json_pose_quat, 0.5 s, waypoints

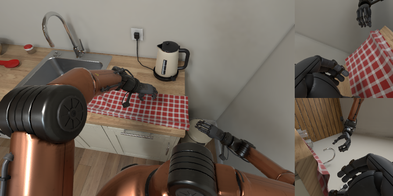R 144 -451 17, 85 15 -50, 41 41 82, 26, tips 12 20 105, 17 58 106, 3 58 105, -11 59 102. L 378 -290 149, 13 -15 -98, 42 90 -9, 40, tips 13 -13 104, 18 -65 105, 3 -66 105, -11 -66 102. Head -36 52. Camera 41 -43 688, 50 -36 -79, -59 -81 0
{"right": {"position": [0.144, -0.451, 0.017], "rotation": [0.378, 0.437, 0.749, 0.324], "gripper": 0.026, "thumb": [0.012, 0.020, 0.105], "index": [0.017, 0.058, 0.106], "middle": [0.003, 0.058, 0.105], "ring": [-0.011, 0.059, 0.102]}, "left": {"position": [0.378, -0.290, 0.149], "rotation": [0.079, 0.210, 0.972, -0.062], "gripper": 0.040, "thumb": [0.013, -0.013, 0.104], "index": [0.018, -0.065, 0.105], "middle": [0.003, -0.066, 0.105], "ring": [-0.011, -0.066, 0.102]}, "head": [-0.626, 0.910]}

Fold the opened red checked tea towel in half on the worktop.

{"right": {"position": [0.157, -0.444, 0.021], "rotation": [0.377, 0.438, 0.748, 0.325], "gripper": 0.025, "middle": [0.004, 0.058, 0.105]}, "left": {"position": [0.431, -0.230, 0.141], "rotation": [0.069, 0.089, 0.991, -0.070], "gripper": 0.029, "thumb": [0.013, -0.023, 0.103], "index": [0.018, -0.058, 0.105], "middle": [0.003, -0.060, 0.105], "ring": [-0.011, -0.061, 0.102]}}
